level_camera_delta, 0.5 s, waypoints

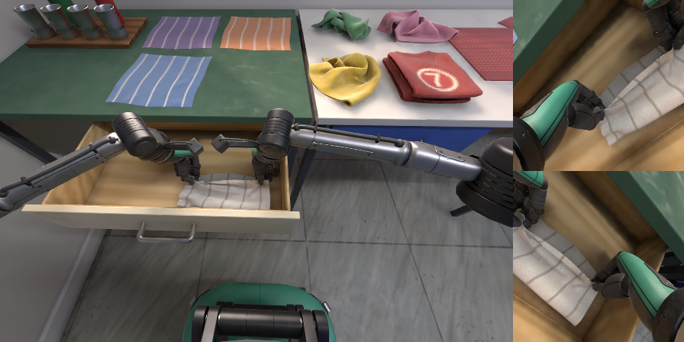R 5 479 265, -1 94 -35, -12 34 93, 0, tips 14 43 124, 19 51 126, 4 46 125, -13 47 122, -28 49 110. L -185 484 267, -1 94 -34, -20 -34 -92, 0, tips 16 -43 123, 21 -56 125, 4 -56 125, -13 -50 121, -27 -53 109. Base. Camera 1151, -1 85 52, 100 1 0

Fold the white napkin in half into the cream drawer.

R500506502t504522490i500485494m501493496r500500500l500500500 L500504506t502483493i499513495m501505498r500500500l500500500 B500500500
